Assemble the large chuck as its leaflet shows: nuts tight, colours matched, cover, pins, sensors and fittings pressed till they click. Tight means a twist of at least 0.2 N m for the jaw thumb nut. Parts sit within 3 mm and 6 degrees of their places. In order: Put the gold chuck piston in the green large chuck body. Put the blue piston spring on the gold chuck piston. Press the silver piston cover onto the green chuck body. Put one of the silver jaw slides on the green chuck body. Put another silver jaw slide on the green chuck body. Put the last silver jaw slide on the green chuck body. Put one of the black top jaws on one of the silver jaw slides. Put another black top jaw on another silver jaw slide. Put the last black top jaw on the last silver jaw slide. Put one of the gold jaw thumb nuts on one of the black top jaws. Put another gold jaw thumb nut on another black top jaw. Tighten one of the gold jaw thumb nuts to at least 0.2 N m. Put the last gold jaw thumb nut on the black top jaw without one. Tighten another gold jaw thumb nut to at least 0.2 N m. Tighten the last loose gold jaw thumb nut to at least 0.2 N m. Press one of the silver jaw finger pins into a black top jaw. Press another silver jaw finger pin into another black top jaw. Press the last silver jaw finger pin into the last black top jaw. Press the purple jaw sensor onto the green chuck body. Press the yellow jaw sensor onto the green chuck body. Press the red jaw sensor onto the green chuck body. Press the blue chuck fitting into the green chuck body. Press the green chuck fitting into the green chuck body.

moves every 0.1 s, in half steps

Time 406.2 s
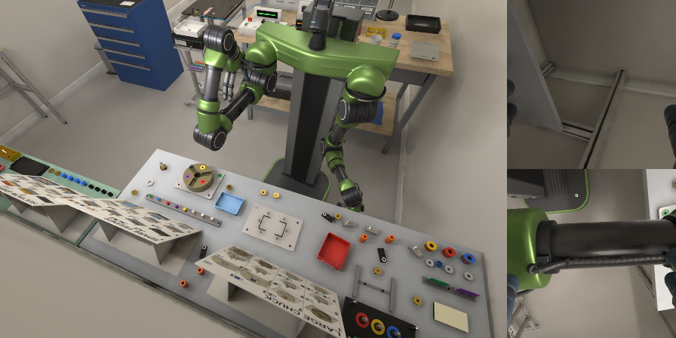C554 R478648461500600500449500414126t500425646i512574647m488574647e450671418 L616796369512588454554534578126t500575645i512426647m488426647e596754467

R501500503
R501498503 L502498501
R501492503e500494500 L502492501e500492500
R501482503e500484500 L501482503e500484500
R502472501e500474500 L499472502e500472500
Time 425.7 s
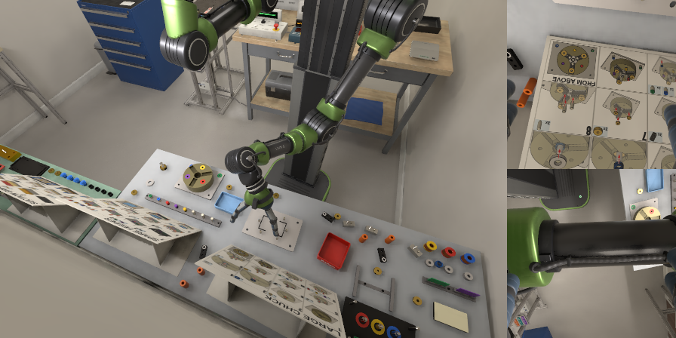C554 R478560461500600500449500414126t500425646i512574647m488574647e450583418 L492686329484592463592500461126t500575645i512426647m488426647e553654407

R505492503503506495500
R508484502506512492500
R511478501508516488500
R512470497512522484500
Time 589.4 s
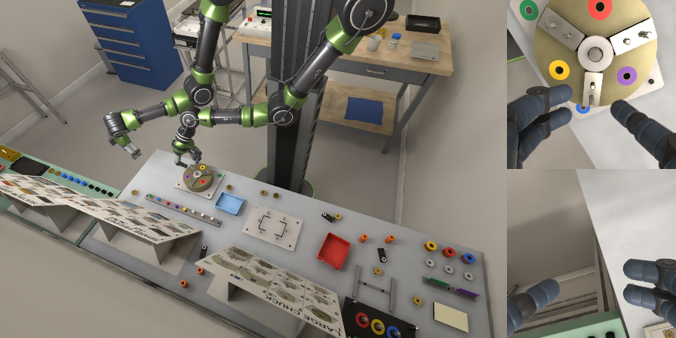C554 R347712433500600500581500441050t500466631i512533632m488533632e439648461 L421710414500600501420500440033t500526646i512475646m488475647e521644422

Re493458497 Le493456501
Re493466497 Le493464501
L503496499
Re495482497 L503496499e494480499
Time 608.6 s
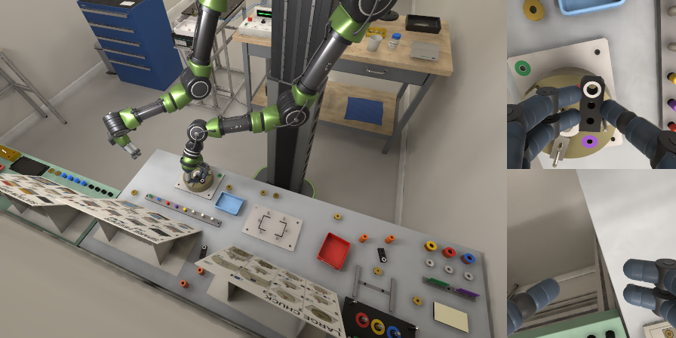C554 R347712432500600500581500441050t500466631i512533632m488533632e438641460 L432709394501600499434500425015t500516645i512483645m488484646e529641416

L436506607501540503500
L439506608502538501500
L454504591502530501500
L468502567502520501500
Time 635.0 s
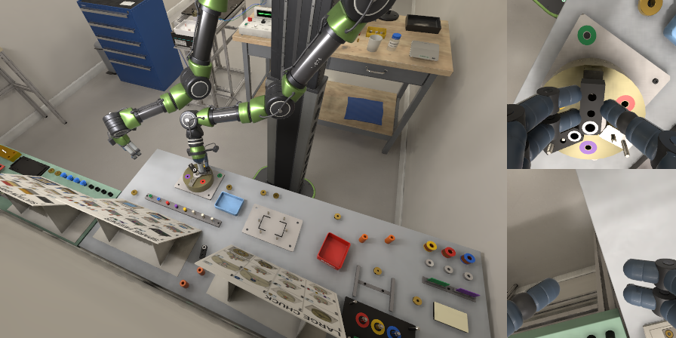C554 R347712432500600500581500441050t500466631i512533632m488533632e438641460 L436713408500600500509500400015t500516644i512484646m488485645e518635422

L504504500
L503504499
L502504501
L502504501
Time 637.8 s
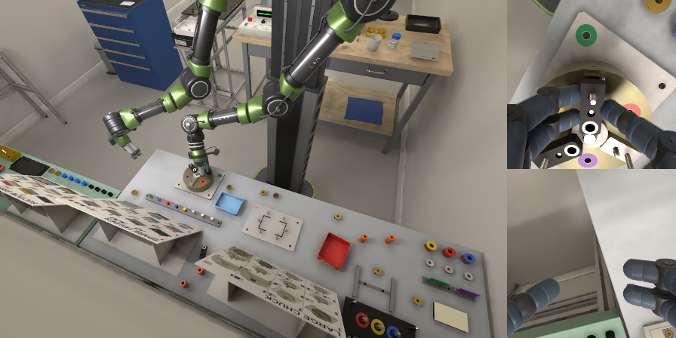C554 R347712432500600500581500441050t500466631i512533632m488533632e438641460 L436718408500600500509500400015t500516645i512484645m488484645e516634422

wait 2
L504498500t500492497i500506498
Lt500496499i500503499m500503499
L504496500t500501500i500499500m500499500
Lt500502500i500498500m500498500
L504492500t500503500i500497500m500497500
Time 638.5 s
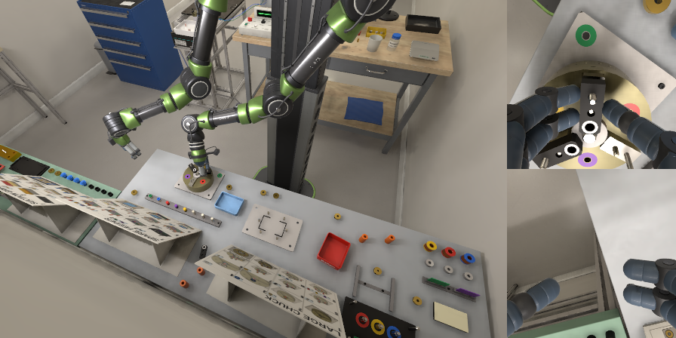C554 R347712432500600500581500441050t500466631i512533632m488533632e438641460 L436718408500600500509500400019t500518645i512482646m488482646e516634422

L504488502t500504500i500496500m500496500
L504480502t500504500
L504472502t500504500i500497500m500496500
L504468500i500498501
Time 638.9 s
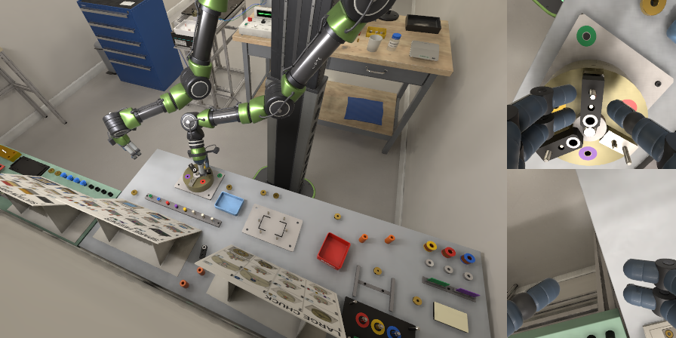C554 R347712432500600500581500441050t500466631i512533632m488533632e438641460 L436715408500600500509500400028t500523645i512478646m488478646e518635422

L502466501t500502501i500498501m500498501
L502466501m500498501
L502466501i500499500
Lt500501500
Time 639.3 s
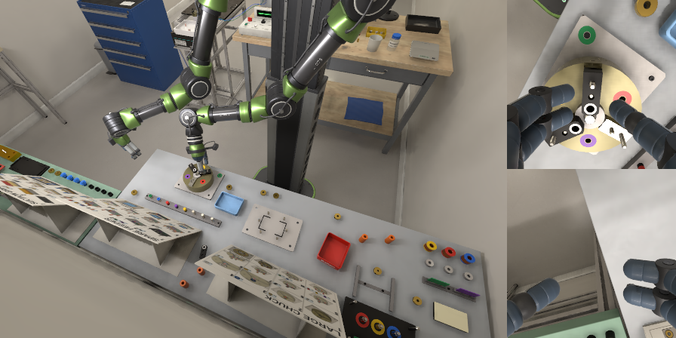C554 R347712432500600500581500441050t500466631i512533632m488533632e438641460 L436709408500600500509500400031t500525646i512477647m488476647e519636422

L502486501
hold
hold
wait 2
Rt500498502i500502502m500502502
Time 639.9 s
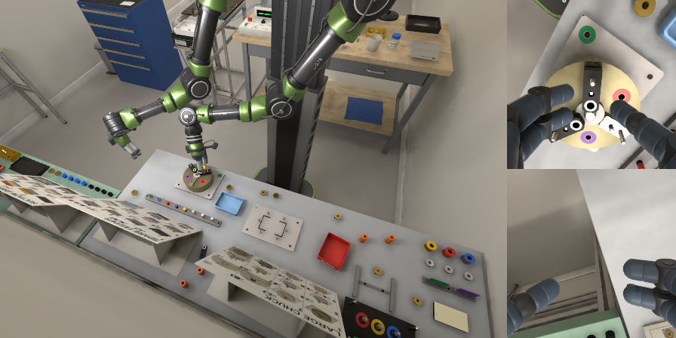C554 R347712432500600500581500441050t500466631i512533632m488533632e438641460 L436708408500600500509500400032t500525646i512476646m488476647e519636422

Rt500489509i500511509m500511509
Rt500474515i500525515m500525515
Rt500466512i500532512m500532512
Rt500472505i500527505m500528505
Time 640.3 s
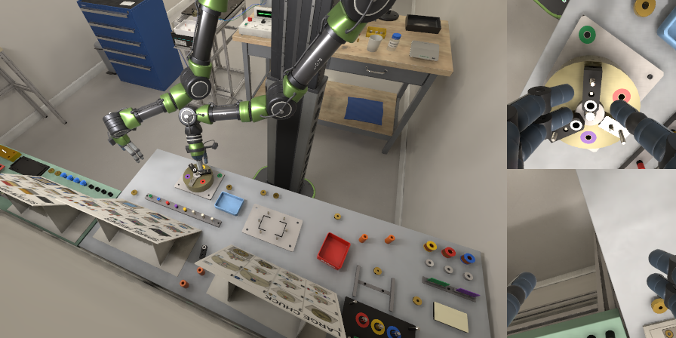C554 R347712432500600500581500441110t500435646i512563647m488563647e438641460 L436708408500600500509500400032t500525646i512476646m488476647e519636422

Rt500485501
Rt500494500i500507500m500507500
Rt500498500i500503500
Rm500501500
R513494486t500508500i500490500m500491500 L511496481500498500500t500505500i500495500m500495500
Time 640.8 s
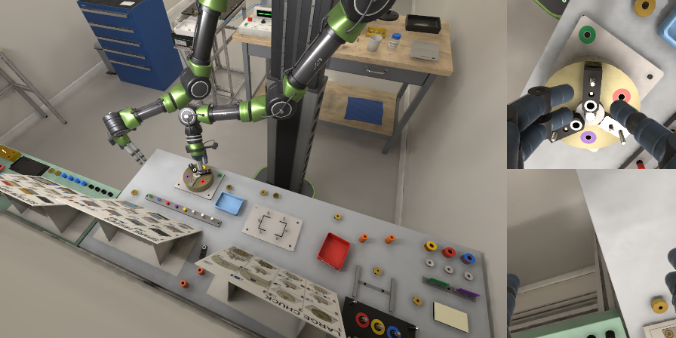C554 R347712432500600500581500441126t500425646i512574647m488574647e438641460 L436708408500600500509500400032t500525646i512476646m488476647e519636422

R529488458500498500500t500512500i500488500m500488500 L525494448500494500500
R544482435500496500500t500511499i500489499m500489499 L541490418500488500500
R555478422t500510499i500490499m500490499 L554488402502486501500
R561476418500496500500t500511500i500489500m500489500 L561484396500484500500
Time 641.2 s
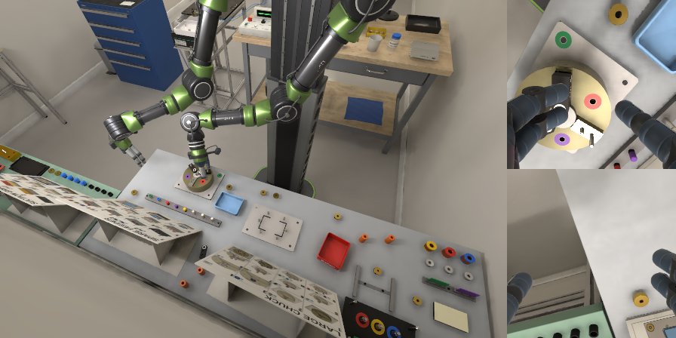C554 R352710424500600500582500443104t500439646i512560646m488560647e441641458 L441707397500600500514500401041t500530646i512472647m488472647e524638418

R562478421500496500500t500512500i500488500m500488500 L567482392500482500500
R563478424500494500500t500512500i500487500m500488500 L573482393500480500500
R564480426t500511500i500488500m500488500 L579484396500480500500
R566478427500494500500t500512500i500488500m500488500 L582484397498480499500
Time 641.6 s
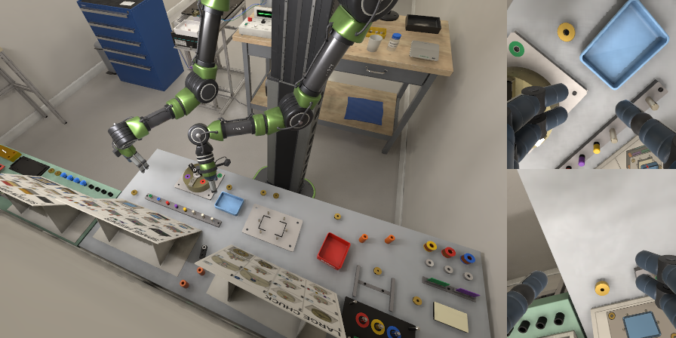C554 R363706411500600500583500445075t500453646i512545646m488545647e445642455 L452704379500600501525501403042t500530646i512471647m488471647e533642413

R567480430t500512500i500488500m500488500 L585484401498482499500
R567480430500496500500t500512500i500488500m500488500 L588484404498482499500
R568482433498496499500t500512500i500488500m500488500 L590484408498480499500
R568480433498494499500t500502500i500499500m500499500 L592484413498480499500
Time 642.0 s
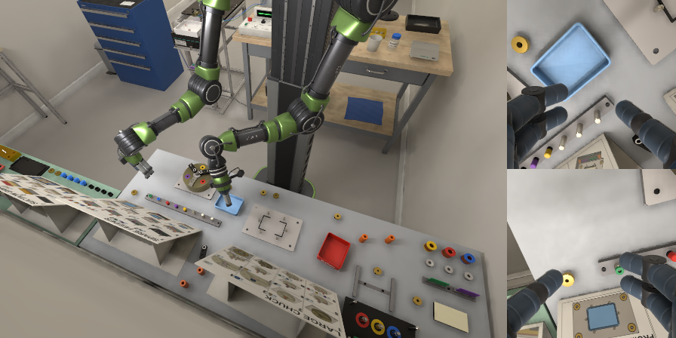C554 R373704399499600500585501447046t500468646i512531647m488531647e448642453 L466702363500600501535501406042t500530646i512471647m488471647e541644410

R568480433t500506498i500496499m500496499 L593486416498480499500
R569480433501496498500t500502500i500499500m500499500 L596486420500480500500
R569482433501496498500t500505500i500496500m500496500 L601486418500480500500
R569482433500496500500t500506499i500495499m500495499 L606486418500478500500
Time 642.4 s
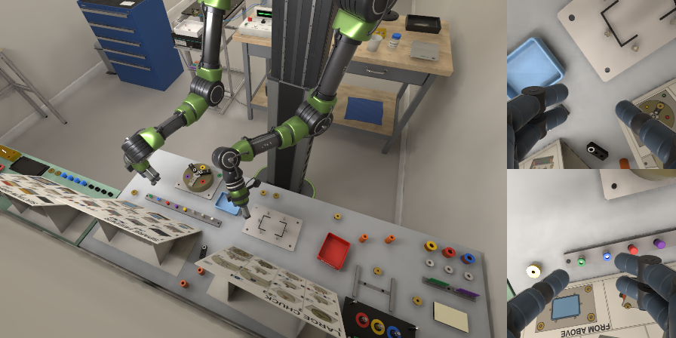C554 R384701388500600500586500449039t500472645i512528646m488529646e451641449 L481700349499600501546501411042t500530646i512471647m488471647e548646409

R569484435500494500500t500501500i500500501m500499500 L611486420498478499500
R570484436t500503500i500498500m500497500 L612486423498478499500
R570484436498494499500t500499501m500499501 L612486427498478499500
R570484436t500502500m500498500 L611484429498478499500
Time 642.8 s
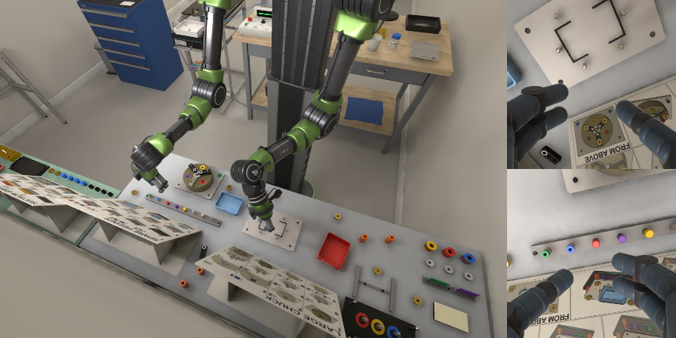C554 R396698377499600500588501452033t500475645i512526646m488525646e453640444 L500698336499600501557501418042t500530646i512471647m488471647e553647409

R571484434498496499500t500499500 L611486434498478499500
R573486435501496498500t500499500 L614486437498478499500
R575486436501494498500 L618488439499476497500
R577488437497494501500 L619488441499476497500
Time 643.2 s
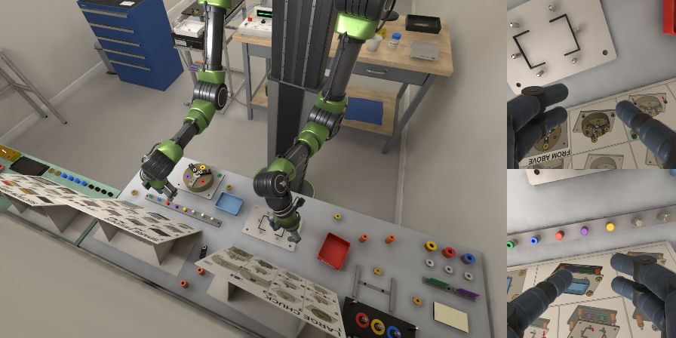C554 R408696366500600500589500454033t500474645i512525646m488525646e456638438 L518695324499600501567501426042t500530646i512471647m488471647e557647408

R579488436492496503500 L619490441499476497500
R578488438489496504500 L620492444498478499500
R577490441487496505500 L624492449498478499500
R575492445487496505500 L626492454500478500500
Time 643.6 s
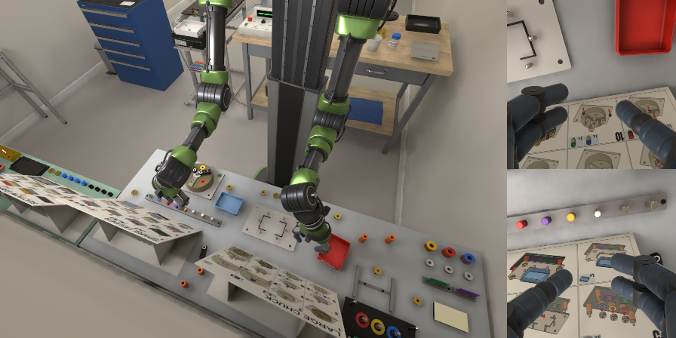C554 R421694355498600496590500456033t500474645i512525646m488525646e460637434 L538694315499600500576501435042t500530646i512471647m488471647e559647405

R575492449486496507500 L624492459498480499500
R577490450486496507500 L620492462498480499500
R578490453484496506500 L618492466499480497500
R580492454484496506500 L619492468499480497500
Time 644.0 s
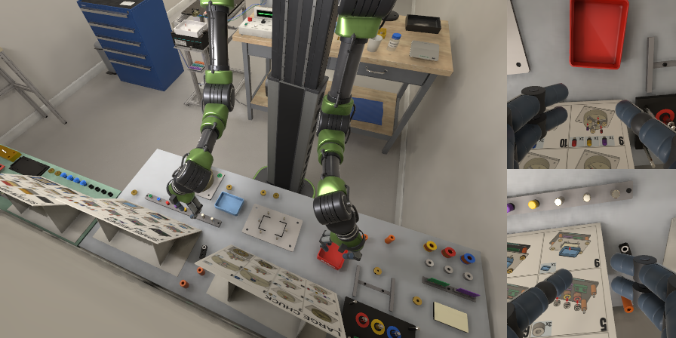C554 R433693346494599487591500458033t500474645i512525646m488525646e465636431 L559693307499600500583501445042t500530646i512471647m488471647e562646402

R581494455487496505500 L620494475501480498500
R581494456487496505500 L623494479498480499500
R579492460486496507500 L626492482498482499500
R563492470488496506500 L630492489499482497500
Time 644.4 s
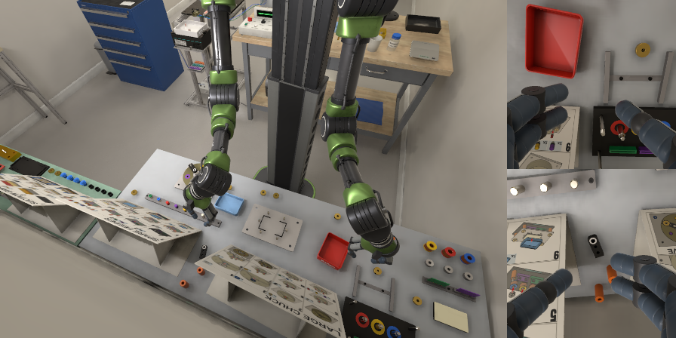C554 R447692338491597480592500460033t500474645i512525646m488525646e470635429 L579693303499600500589501454042t500530646i512471647m488471647e565645398

R538494485492498503500 L631492494501482498500
L612492498501482498500
L576496503
L540496504498494499500
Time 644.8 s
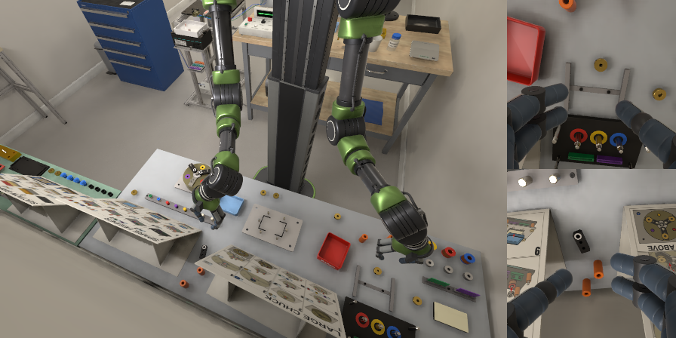C554 R452691335490597476592500461033t500474645i512525646m488525646e472635429 L598692302499600501593501463042t500530646i512471647m488471647e570644394

L518498504
hold
hold
hold
hold
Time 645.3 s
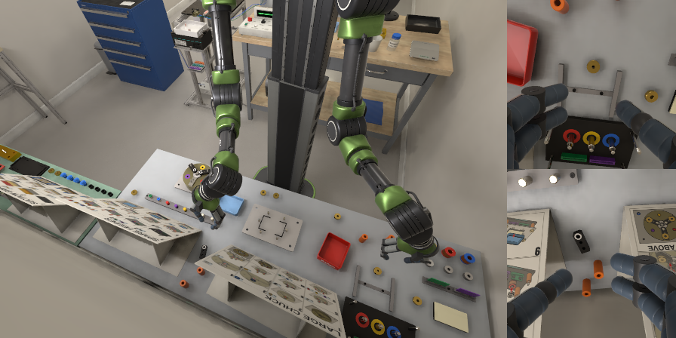C554 R451692336490597476592500461033t500474645i512525646m488525646e472635429 L601692302499600500593501464042t500530646i512471647m488471647e570644394

hold
L498498504
R496498505 L496496505
L495496506
hold
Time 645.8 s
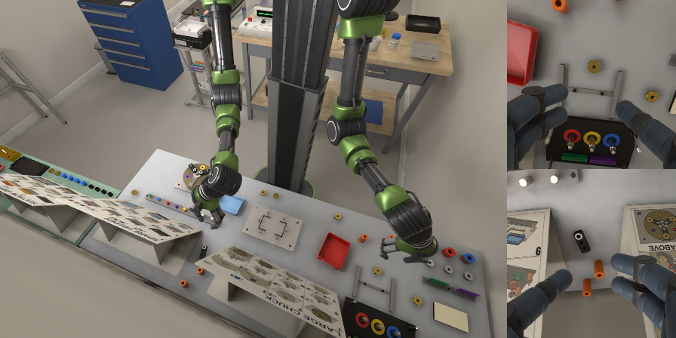C554 R451692336490597476592500461033t500474645i512525646m488525646e472635429 L600692302499600500593501464042t500530646i512471647m488471647e570644394

hold
L499498502
hold
L499498502
R499502502 L498502504
R498512504e499512497 L498512504e499512497
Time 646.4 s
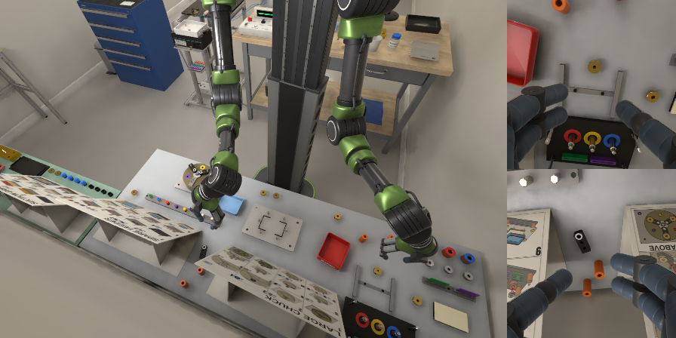C554 R451692336490597476592500461033t500474645i512525646m488525646e472635429 L600692302499600500593501464042t500530646i512471647m488471647e570644394

R498530504e499528497 L498528504e499530497
R500548504e499544497 L499546502e500544496
R501562503e500550496 L499560502e499552497
R499564502e500552496 L499562502e499554497
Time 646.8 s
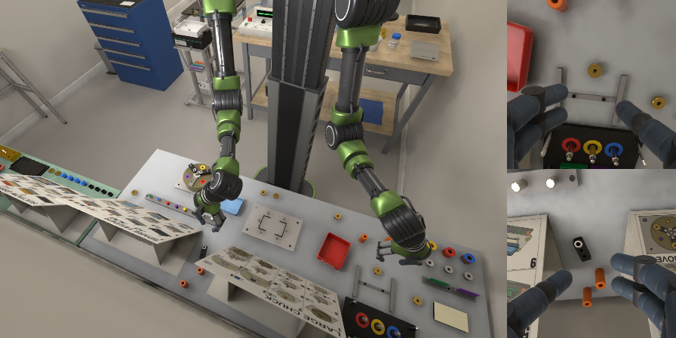C554 R451700336490597476592500461033t500474645i512525646m488525646e472641429 L600700302499600500593501464042t500530646i512471647m488471647e570650394

R499558502e499552497 L501558503e499554497
R499552502e499552497 L500552504e499554497
R500550504e499552497 L500550504e499554497
R500550504e499552497 L498550504e499554497
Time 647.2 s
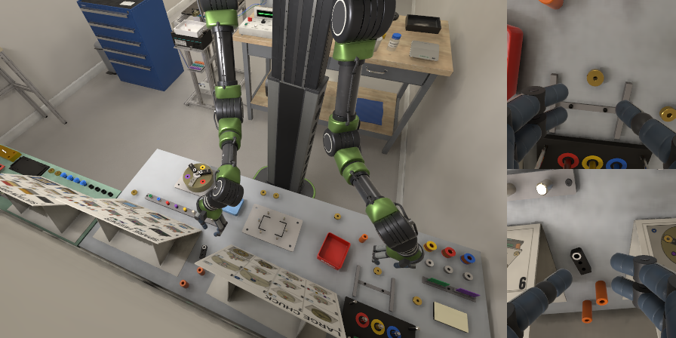C554 R451709336490597476592500461033t500474645i512525646m488525646e472650429 L600710303499600500593501464042t500530646i512471647m488471647e570659394

R500550504e499552497 L499550502e500552496
R499544502e499552497 L499542502e500552496
R499530502e499542497 L499528502e500544496
hold
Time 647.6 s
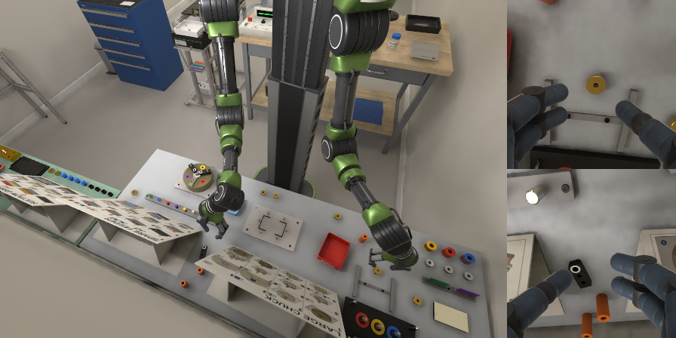C554 R451716336490597476592500461033t500474645i512525646m488525646e472658429 L600716302499600500593501464042t500530646i512471647m488471647e570668394

hold
hold
hold
hold
R498502499
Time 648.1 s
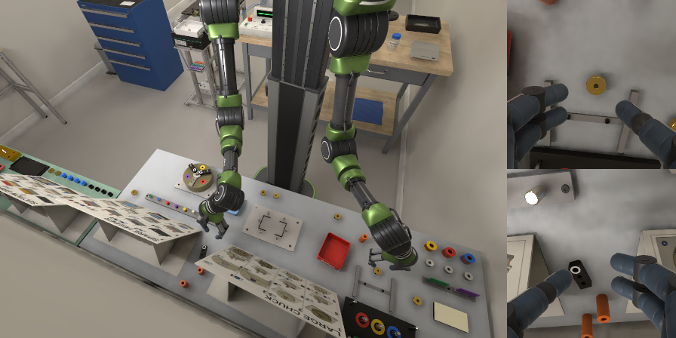C554 R451717336490597476592500461033t500474645i512525646m488525646e472660429 L600717303499600500593501464042t500530646i512471647m488471647e570669394

R495506496
R495508493
R494510495
R495508493
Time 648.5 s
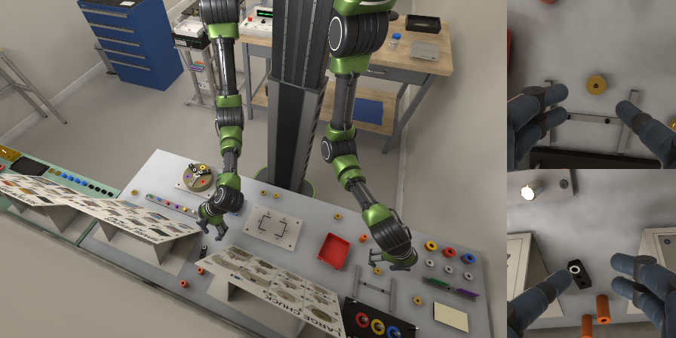C554 R450718334490597476592500461033t500474645i512525646m488525646e471659427 L600717302499600500593501464042t500530646i512471647m488471647e570669394

R494510495
R495508493
R495510493
R495508493
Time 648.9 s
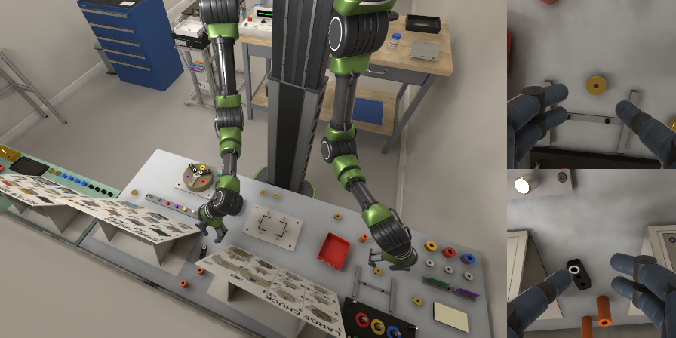C554 R450720333490597476592500461033t500474645i512525646m488525646e471658426 L600717302499600500593501464042t500530646i512471647m488471647e570669394

R495510493
R495510493
R495510493
R496508494
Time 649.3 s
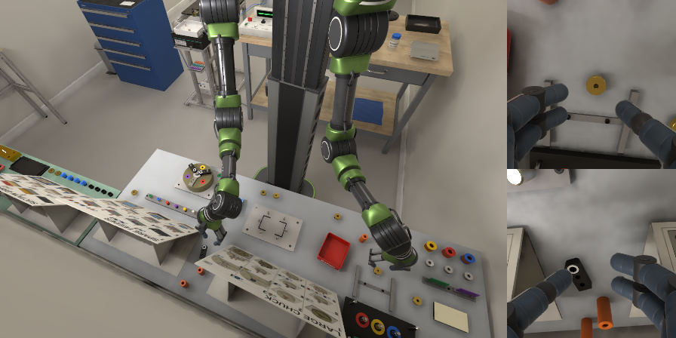C554 R449722331490597476592500461033t500474645i512525646m488525646e471657424 L600717302499600500593501464042t500530646i512471647m488471647e570669394

R495508496
R495508496
R495508493
R495510493
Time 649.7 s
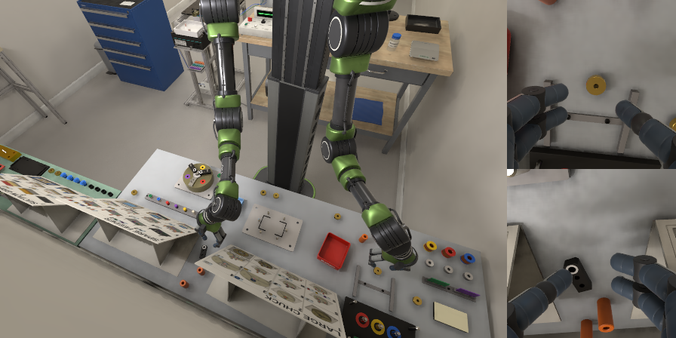C554 R448723330490597476592500461033t500474645i512525646m488525646e471655422 L600717302499600500593501464042t500530646i512471647m488471647e570669394

R495508493
R495510493
R495510493
R495510493
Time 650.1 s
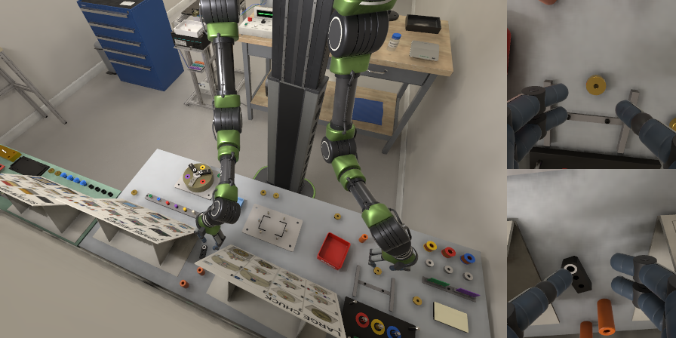C554 R447725328490597476592500461033t500474645i512525646m488525646e470654420 L600717302499600500593501464042t500530646i512471647m488471647e570669394

R495508496
R495508496
R497508496
R497508496
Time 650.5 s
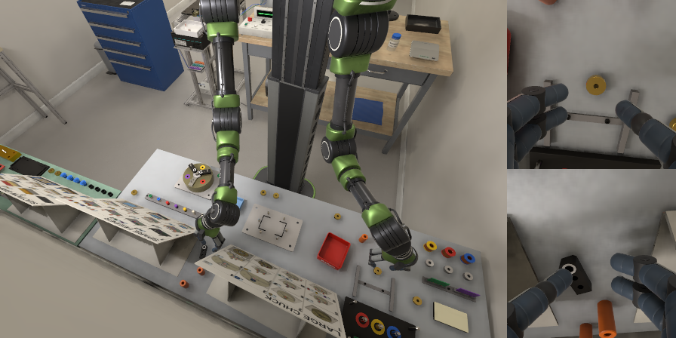C554 R447727327490597476592500461033t500474645i512525646m488525646e470652417 L600717302499600500593501464042t500530646i512471647m488471647e570669394

R497508496
R495508496
R495508496
R495508496
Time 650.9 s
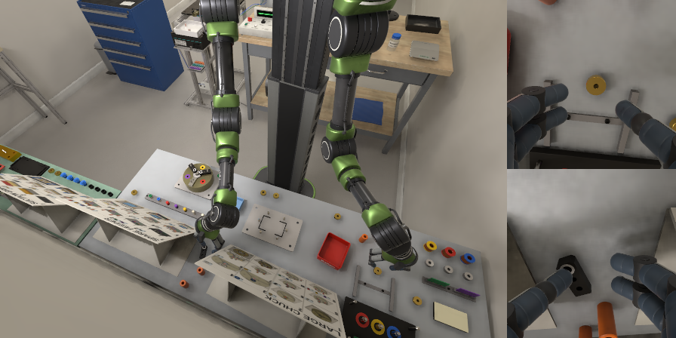C554 R446729326490597476592500461033t500474645i512525646m488525646e470650415 L600717302499600500593501464042t500530646i512471647m488471647e570669394

R497506496
R498506499
R499504502
R500504504
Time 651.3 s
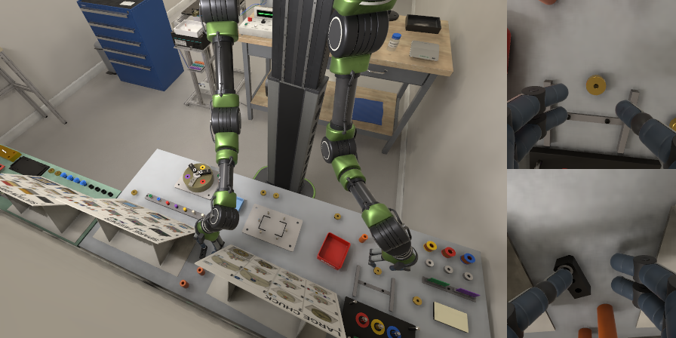C554 R446730325490597476592500461033t500474645i512525646m488525646e470649414 L600717302499600500593501464042t500530646i512471647m488471647e570669394

R500502504
R500502504
R498502504
R498504504
R498498504
